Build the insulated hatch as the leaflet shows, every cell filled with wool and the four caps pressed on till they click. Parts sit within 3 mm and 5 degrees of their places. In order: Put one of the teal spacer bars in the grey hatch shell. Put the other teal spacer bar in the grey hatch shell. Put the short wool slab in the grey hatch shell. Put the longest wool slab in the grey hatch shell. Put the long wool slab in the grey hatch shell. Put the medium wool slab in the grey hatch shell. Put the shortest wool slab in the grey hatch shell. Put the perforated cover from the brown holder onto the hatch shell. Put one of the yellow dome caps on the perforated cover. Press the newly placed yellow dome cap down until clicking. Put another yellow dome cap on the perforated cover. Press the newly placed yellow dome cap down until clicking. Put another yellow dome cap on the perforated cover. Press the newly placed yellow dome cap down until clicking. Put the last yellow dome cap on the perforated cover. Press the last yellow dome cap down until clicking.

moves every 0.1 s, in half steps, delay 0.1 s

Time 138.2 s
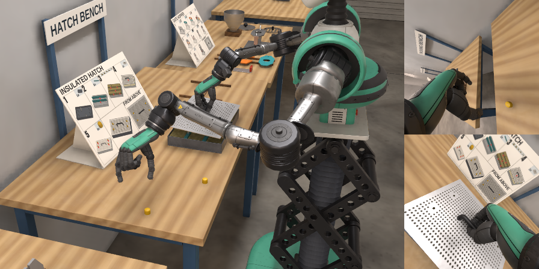C529 R505687635510599496401511501000t514544623i517554625m504547623r488547620l474548609e583642700 L455676504505593462596506529044t515494624i515413626m506456574r490460566l479461559e546635479

Ri503479490r501498499l500499499
Ri502480491
Ri500482492
Rr500499500
Ri500481491l500499500
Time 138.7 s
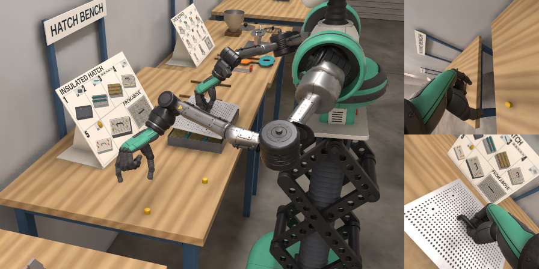C529 R505687635511599496401511501000t515543623i519553625m504546623r488547620l474548608e583642700 L455676504505593463596506529044t515494624i515413626m506456574r490460566l479461559e546635479

R500494500
R500480500r500498499l499499500
R500466500501500498500i498484492l500497499
R499474502500500491500i498484493
R497492501500500487500
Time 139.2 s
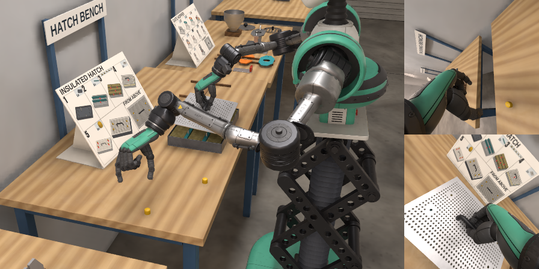C529 R505683636513599496401513501000t515543623i520552625m504546623r488547621l473549609e582640700 L455676504505593463596507529044t515494624i515413626m506456574r490460566l479461559e546635479

R496514503499500486500t500523490i500483492
R499526502499500488500t501522490i503479490
R501522503l500499500
Rt501523489i501480491
R500498500500500500500i499482492
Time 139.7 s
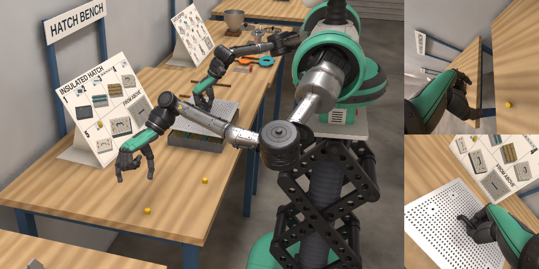C529 R505687636521598496402521501000t515543623i520552625m504546623r488546620l472548609e580642698 L455676504505593463596506529044t515494624i515413626m506456574r490460566l479461559e546635479

hold
Ri498483492
Rt499523489i497485493
hold
Rt498524489i495488494
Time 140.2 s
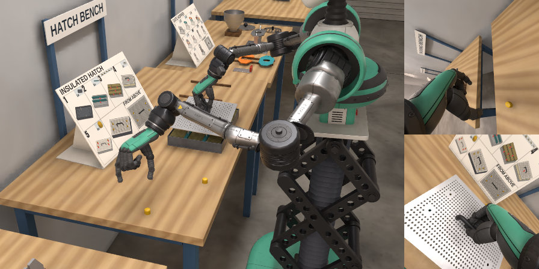C529 R505687636521598496402521501000t517541623i527549624m504545622r488547620l473549610e580642698 L455676504505593463596506529044t515494624i515413626m506456574r490460566l479461559e546635479

Ri493492497
Ri494491496r501498499l500497498
R500494500i496485493r501497499l502497498
R500476500t499522490i498481491
R500460500501502498500r500499499
